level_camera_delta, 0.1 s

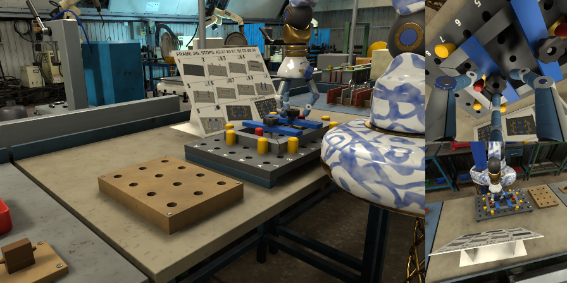R 219 197 923, -1 100 1, -93 -1 36, 56, tips 0 -36 146, 31 18 147, -31 18 147. Base. Camera 298, -1 29 96, 100 2 0

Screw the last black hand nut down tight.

R500499500501446499499t500500500i500500500m500500500 B500500500
